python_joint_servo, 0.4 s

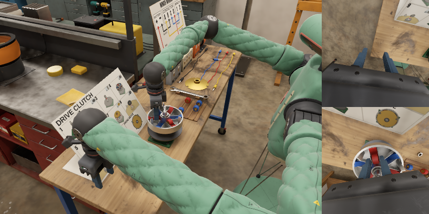R joints 108 -2 -94 87 -72 86 -123, 646 322 127, -1 0 -100, 51 -86 0, 26. L joints -1 104 12 97 105 -98 10, 612 724 198, 0 0 -100, 0 -100 0, 46. Torso joints 505. Base. Camera 253 1045 807, 36 -70 -61, -90 -44 -2
right.servo_j([1.891, -0.042, -1.643, 1.510, -1.248, 1.503, -2.146])
right.gripper.move(0.026)
left.servo_j([-0.023, 1.820, 0.204, 1.694, 1.837, -1.704, 0.172])
left.gripper.move(0.046)
torso.move(0.505)
base.move(0.000, 0.000, 0.000)

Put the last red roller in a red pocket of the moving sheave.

right.servo_j([1.957, -0.001, -1.604, 1.522, -1.191, 1.550, -2.079])
right.gripper.move(0.034)
left.servo_j([-0.024, 1.821, 0.204, 1.695, 1.837, -1.704, 0.173])
